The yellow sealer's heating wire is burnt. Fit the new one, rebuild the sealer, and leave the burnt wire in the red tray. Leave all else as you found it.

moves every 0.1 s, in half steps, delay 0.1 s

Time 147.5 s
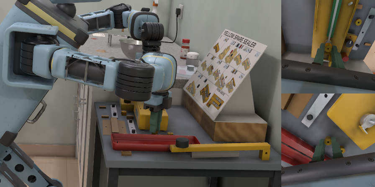C515 R523630622501600501542499591019e502572548 L517615695501600500400501492019e483554764

R499446514500412500500e506472511
R498450523501404502500e510476518
R500452531500404500500
R497460541500404500500
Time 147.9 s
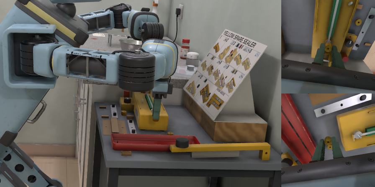C515 R523620625500600501487499599019e503568550 L517615695501600500400501492019e483554764

R497468547500402500500
R498474551500402500500
R498480551500408500500e519486549
R497490547500428500500
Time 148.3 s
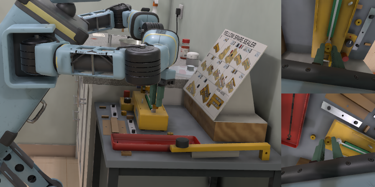C515 R522613634500600501424499565019e507566559 L517615695501600500400501492019e483554764

R496502537499452498500
R498510523502476499500
R501510507
R500506500
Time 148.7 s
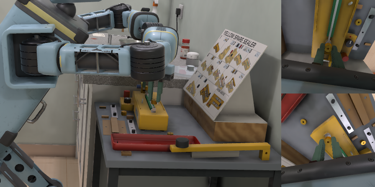C515 R521613642500600501405500531019e510565566 L517615695501600500400501492019e483555764

R499502498
L500500500
hold
hold
R502502499498500501500 L502502499
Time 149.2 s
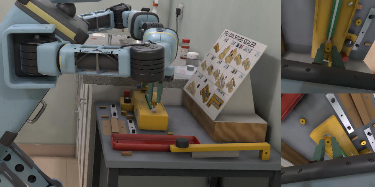C515 R521613642501600501405500531019e510565566 L517615695501600500400501492019e483555764

R502504499 L502504499
R500508500 L500508500
R500508500 L499508498
R499506498 L500506500
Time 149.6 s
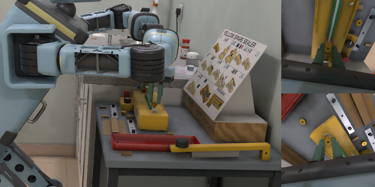C515 R521614642500600501405500531019e510566566 L517616695501600500400501492019e483555764

R499504498
R500502500 L500502500
hold
L500500500
hold
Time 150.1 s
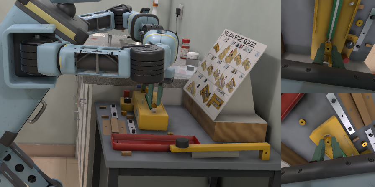C515 R521615642500600501405500531019e510566566 L517617695501600500400501493019e483556764

hold
R500504500 L500504500
R500506500 L500506500
R500508500 L500508500
R500506500500508500500 L500506500500508500500
R500504500499548498500 L500504500500548500500
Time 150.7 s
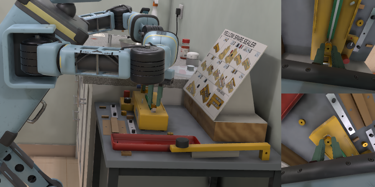C515 R521617642500600501405500532019e510567566 L517618695501600500400501493019e483556764

R500502500500590500500 L502502499500590500500e502504499
R500502500500610500500 L502502499500610500500
R500502500500616500500e499488498 L502502499500618500500
R500502500500616500500 L502502499500618500500
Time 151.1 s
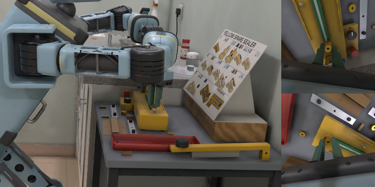C515 R521617642500600501445500583019e510566566 L517618695501600500417501556019e483558764

R500502500500616500500 L502502499500616500500e500506503
R502502499500616500500 L502502499500616500500
R502502499500616500500 L502502499500616500500
R502502499499616498500 L502502499500616500500e500506500
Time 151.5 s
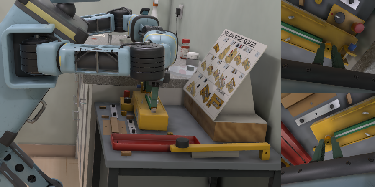C515 R521617642500600501518499598019e510565566 L517618695501600500480500598019e483559764

R502502499499616498500 L502502499500616500500
R500502497500614500500e498486501 L502502499500614500500
R500502497500614500500 L502502499500614500500
R500502497500616500500 L502502499500616500500
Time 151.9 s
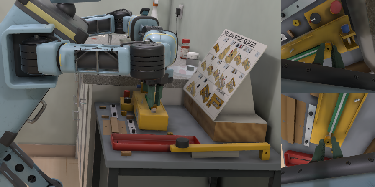C515 R521617642500600501587499550019e510563566 L517618695501600500561499579019e484561764

R500502497498618501500 L502502499500618500500e502504499
R500502497498616501500 L502502499500618500500
R500502497499616498500e498484501 L502502499500616500500
R500502497499616498500 L500502497500616500500
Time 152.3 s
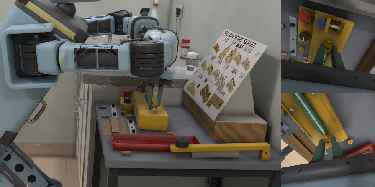C515 R521617642500600501594500466019e509562566 L517618695501600500600499504019e484562764

R500500497498618501500 L500502497500618500500
R500500497498618501500 L500502497500618500500e502506499
R499500498499616498500e498488501 L500502497500616500500
R499500498499614498500 L500502497500614500500
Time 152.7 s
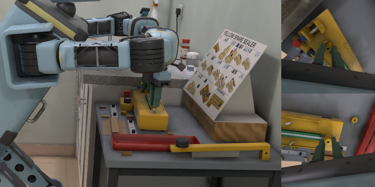C515 R521617642500600501534501406019e509560566 L517618695501600500567499426019e484564764

R499500498498612501500 L500502497500614500500
R499500498498614501500e497484503 L500502497500614500500e500500497
R499500498500614500500 L500502497500614500500
R499500498500598500500 L502502499500598500500
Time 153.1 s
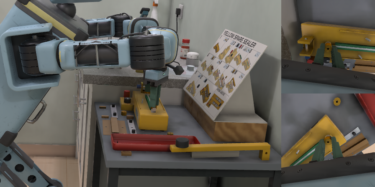C515 R521617642500600501451501413019e509557566 L517618695501600500488500401019e484565765

R499500498498558501500 L502502499500558500500
hold
hold
R499500498500452500514 L502502499500452500515
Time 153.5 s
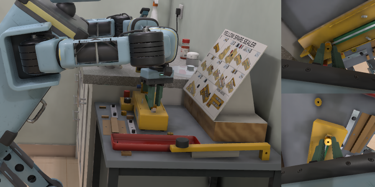C515 R521617642500600501417500444019e509556566 L517618695501600500444500417019e484566765

R499502498500404500511e500506497 L502502499500404500511
R499502498498386501500 L499500498500386500500e498488501
R499502498498386501500 L497498500500388500500
R499502498500384500500 L500498500500388500500
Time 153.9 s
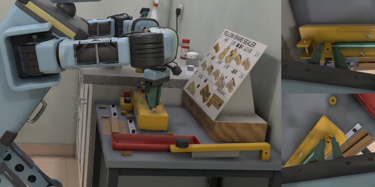C515 R521617642500600501458501409019e509557566 L517619695501600500497500400030e484565764

R499502498501384502500 L500500500500388500500
R500498500500382500500 L500500500500384500500
R501500502500382500500e501506502 L500500500500382500500e498488501
R501500502500384500500 L500500500499384498500
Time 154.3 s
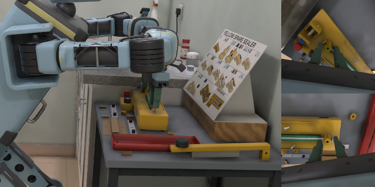C515 R521617642500600501553500415030e509560566 L517619695501600500581500441030e484563764

R500500500500386500500 L500500500499386498500
R499500498500386500500 L500500500498386501500
R500500500500386500500 L500500500498386501500e498490501
R500500500500386500500e501506502 L500500500500386500500
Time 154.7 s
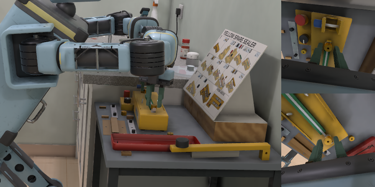C515 R521617642500600501597500475030e509562566 L517619695501600500599499513030e484563764

R500500500498384501500 L500500500500384500500
R500500500498384501500 L500500500500384500500
R501500502501384502500e500504500 L500500500500384500500
R500500500501386502500 L500500500500386500500
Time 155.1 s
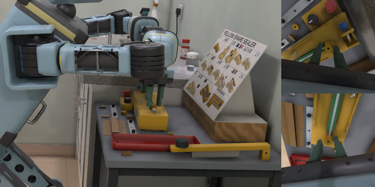C515 R521617642500600500575500566030e510564566 L517619695501600500545500589030e484561764

R500500500500384500500 L500500500500384500500
R500502500500382500500 L500502500500382500500e500492497
R500500500500384500500 L500500500500384500500
R500500500500386500500 L500498500500386500500
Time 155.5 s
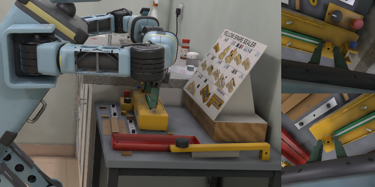C515 R521617642500600501497499600030e510566566 L517619695501600500460500592030e484559764

R500500500498388501500e500502500 L500500500500386500500e497490500
R500500500498388501500 L500500500500386500500
R500500500501386502500 L500500500500388500500
R500502500501406502492 L500500500500408500492e499490498
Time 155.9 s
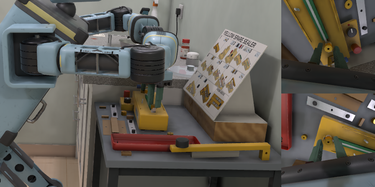C515 R521617642500600500423500564030e510567566 L517619695501600500405501530030e483557764

R500500500500490500500 L500500500500490500500
R500500500499572498488e500492500 L500500500500572500490
R500500500499608498500 L500500500500608500500e502506499
R500500500500614500500 L501500502500614500500
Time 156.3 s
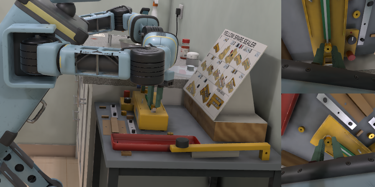C515 R521617642500600500429500571020e510567566 L516618695501600500408501539020e483557764

R500500500500614500500 L503500500500614500500
R500500500500614500500e499490498 L503500500502614499500
R502500499499614498500 L503500500500614497500
R502500499499616498500 L503500500500616500500e500504500
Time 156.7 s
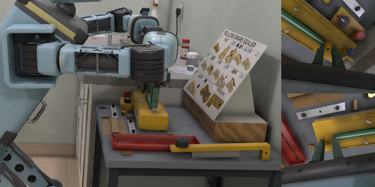C515 R521617642500600501507499600020e510565566 L516619695501600500469500595020e483560764

R502500499500616500500 L503500500500616500500
R502500499500616500500 L503500497500614500500
R500500497500616500500e499492498 L503500497499614498500e503506500
R500500497499616498500 L503500497499616498500
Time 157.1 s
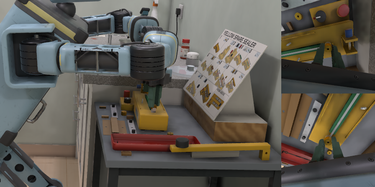C515 R521617642500600501575499567020e510565566 L516619695500600501544499590020e484561764

R500500497499616498500 L503500497499618498500
R500500497500614500500e498490501 L503500497500616500500e501508502
R500500497500614500500 L502500496500612500500
R500500497498614501500 L502500496500612500500e502504499
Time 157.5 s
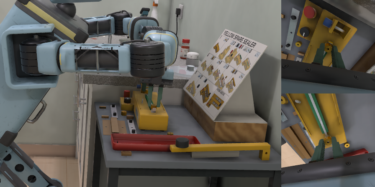C515 R521617642500600501597500475020e509562566 L517619695501600501599499513020e484563764

R500500497498614501500 L502500496500614500500
R500500497499616498500e500486500 L500500497500618500500
R499500498499616498500 L500500497498618501500
R499500498497614500500 L499500496498616501500e500500500
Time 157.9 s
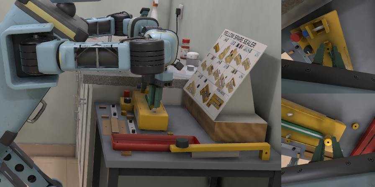C515 R521617642500600501554501416020e509561566 L517619695501600501581499442020e484564764

R499500498498614501500 L499500496500612500500
R499500498500614500500e497484500 L500500497500612500500
R499500498499612498500 L499500498500614500500
R499500498499614498500 L499500498500614500500
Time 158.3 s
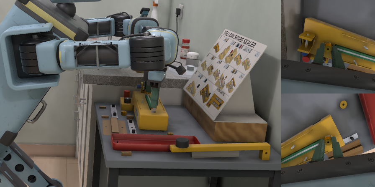C515 R521617642500600501461501408020e509557566 L517619695501600500499500400020e484565765

R499500498500600500500 L499500498500600500500
R499500498500556500500 L499500498500558500500e500498500
R499500498500518500500
hold
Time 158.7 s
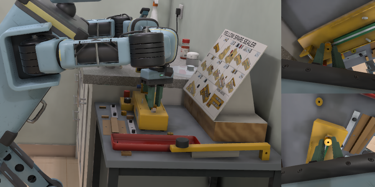C515 R521617642500600500417501444020e509557566 L517619695501600500444500417020e484565765

hold
R499500498500452500515 L500500500500452500515
R499500498500404500510e501506502 L500500500500406500510
R499500498500386500500 L500500500500388500500
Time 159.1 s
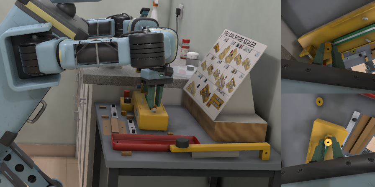C515 R521617642500600501425501434020e509557566 L517619695501600500457500410025e484565765

R500500500501386502500 L500498500500386500500
R501500502501386502500 L500500500500386500500e500494500
R501498502500386500500e501506502 L500500500500386500500
R500500500500384500500 L500500500498386501500
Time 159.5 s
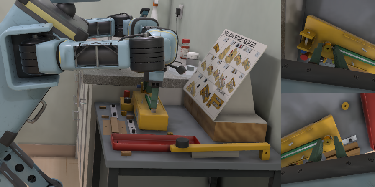C515 R521617642500600501512501401030e509560566 L517619695501600500548500412030e484564764

R500500500500384500500 L500498500497384500500
R500502500500384500500 L498502501500382500500
R500500500500386500500e500504500 L500500500500386500500e500492500
R500500500501386502500 L500500500500386500500
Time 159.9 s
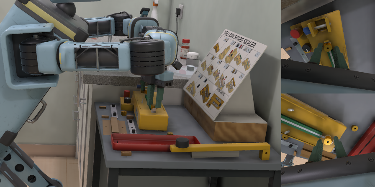C515 R521617642500600500584500445030e509562566 L517619695501600500598499481030e484563764

R500498500501386502500 L500498500500386500500
R500500500500386500500 L500500500500386500500e498492501
R500500500500384500500 L500500500499384498500
R500500500500382500500 L500500500499382498500e498490501
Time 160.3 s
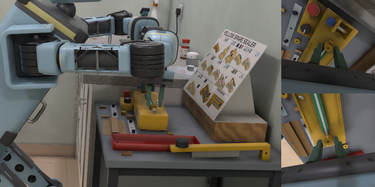C515 R521617642500600500599500517030e510563566 L517619695501600500585499553030e484562764

R500500500500386500500 L500500500500386500500
R500500500501384502500e500502500 L500500500500386500500
R500500500501384502500 L500500500500384500500
R500500500500384500500 L500500500500382500500e499486498
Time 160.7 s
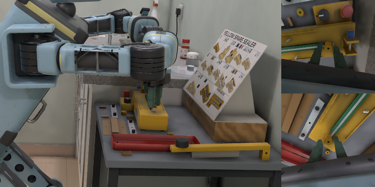C515 R521617642500600501540499592030e510565566 L517619695501600500504500600030e484560764

R500500500500384500500 L500500500500384500500
R500500500500386500500 L500500500500386500500
R500502500500388500500 L500500500499386498500
R500500500500386500500 L500500500499386498500e499492498
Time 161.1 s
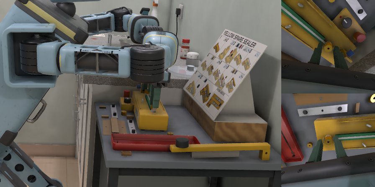C515 R521617642500600501456500590030e510567566 L517619695501600500426500567030e483558764

R500498500500386500500e501498504 L500500500498388501500
R500500500500410500492 L500500500498410501492
R500500500500492500500 L500498500500492500500
R500500500500572500488 L500500500500572500486
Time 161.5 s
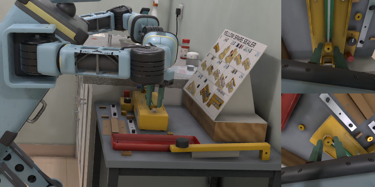C515 R521617642500600501409500542026e510567566 L517618695501600500400501505027e483557764

R500500500500608500500 L500500500500608500500e502506499
R500500500500612500500 L501500502502612499500
R500500500500612500500e500488503 L503500500502612499500
R502500499499616498500 L503500500500614500500
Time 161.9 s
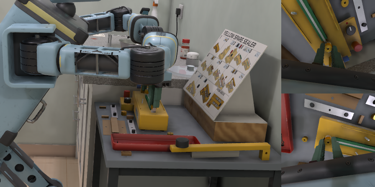C515 R521617642500600501455499589019e510567566 L516618695501600500424501566019e483558764

R502500499499616498500 L503500500500616500500e502508499
R502500499500616500500 L503500500500618500500
R502500499500616500500e499488498 L502500499502618499500e503504500
R502500499500616500500 L502500499502614499500
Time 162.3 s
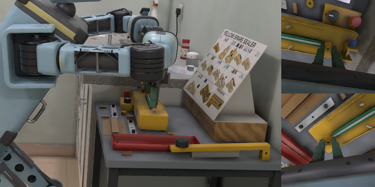C515 R521617642500600501539499592019e510565566 L516618695500600500502500600019e484560764

R500500497500616500500 L502500499500614500500
R500500497499618498500 L503500497500618500500e501502502
R500500497497616500500 L503500497500616500500
R500500497498614501500e500490503 L503500497500614500500
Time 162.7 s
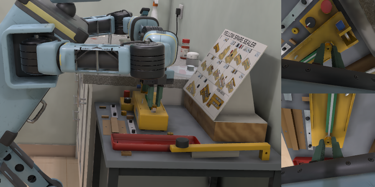C515 R521617642500600501596499529019e510564566 L516618695501600501578499563019e484561764

R500500497500614500500 L500500497500614500500
R499500496500614500500 L500500497498614501500
R499500496500616500500e497488500 L500500497498616501500e502506499
R499500496497618500500 L500500497500618500500
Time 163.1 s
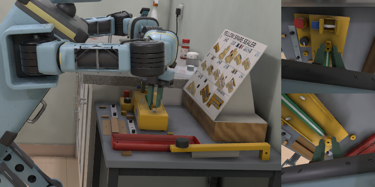C515 R521617642500600501578501437019e509561566 L517619695501600500596500472019e484563764

R497500497497616500500 L500500497500616500500
R497500497498614501500e497484500 L500500497500616500500e500500500
R497500497500614500500 L500500497500614500500
R499500498500614500500 L500500497500614500500
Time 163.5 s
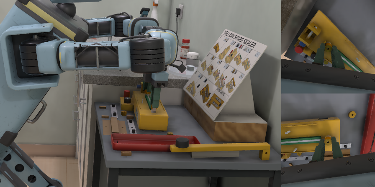C515 R521617642500600501513501401019e509559566 L517619695501600500550500413019e484564764

R499500498498612501500 L499500498500612500500
R499500498498614501500 L499500498500614500500e500502500
R499500498500598500500 L499500498500600500500
R499498498500556500500 L499500498500556500500
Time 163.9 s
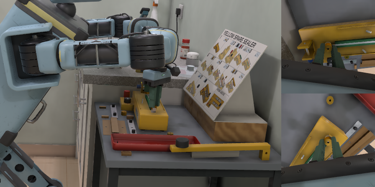C515 R521617642500600501427501432019e509557566 L517619695501600500458500409019e484565765

L499500498500518500500
hold
hold
R499498498498452501515e501500504 L500500500500452500514
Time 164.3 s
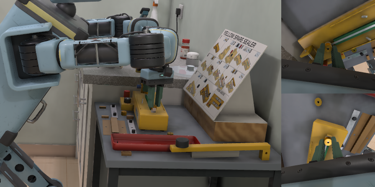C515 R521617642500600501417501444019e509557566 L517619695501600500444500417019e484566765

R499498498498406501511 L500500500500406500511
R500498500500388500500 L500500500500388500500e500490497
R500500500500386500500 L500498500500388500500
R500502500500386500500 L500500500500386500500
